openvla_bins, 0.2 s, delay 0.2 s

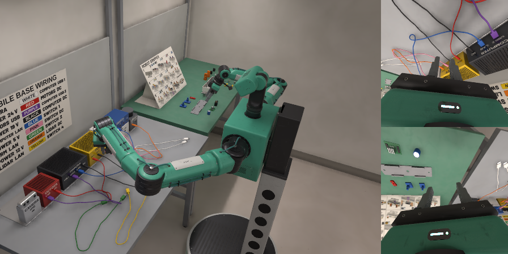R 110 -196 2217, -49 72 49, -7 53 -85, 60. L -406 119 1641, -13 60 79, -99 0 -16, 26. Base. Camera 1178, 9 -84 -53

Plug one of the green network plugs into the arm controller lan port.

128 128 128 128 128 128 140 119 152 101 123 145 140 59 128 128 128
